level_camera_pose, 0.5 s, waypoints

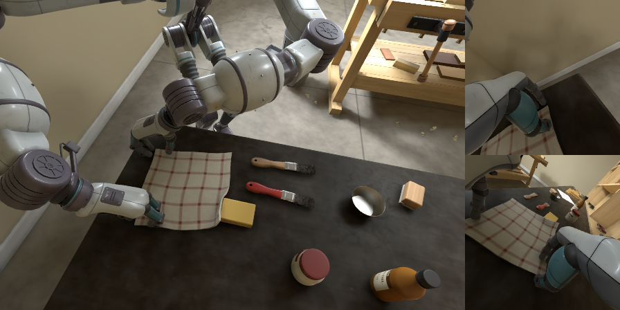R -217 597 214, 0 100 0, 100 0 -4, 37, tips 21 29 153, 30 87 155, 6 87 154. L -209 598 427, 0 100 0, 100 0 -5, 37, tips 22 -29 153, 30 -86 155, 6 -87 154. Camera 621, 3 82 57, 100 -3 0
R446649303500600500600500496037t500500500i500500500m500500500 L448649357500600500600500495037t500500500i500500500m500500500

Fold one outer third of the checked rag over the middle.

R447650303500600500600500496026t500506500i500495500m500495500 L448650357500600500600500495027t500495500i500504500m500504500
